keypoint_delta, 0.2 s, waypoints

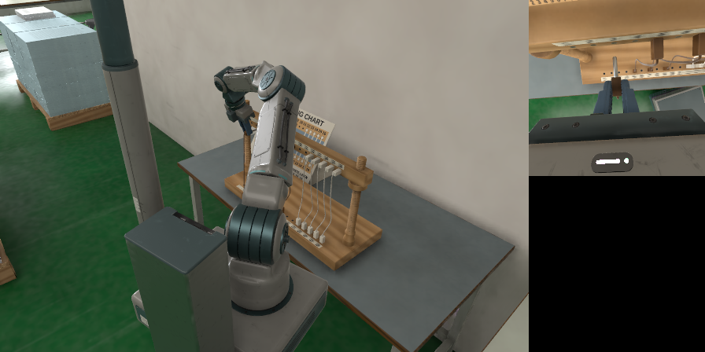R -64 642 1277, 26 94 22, 63 0 -77, 13. Base. Camera 977, 0 55 83, 100 0 0

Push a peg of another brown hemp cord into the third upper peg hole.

R501500500508501490492501510 B500500500
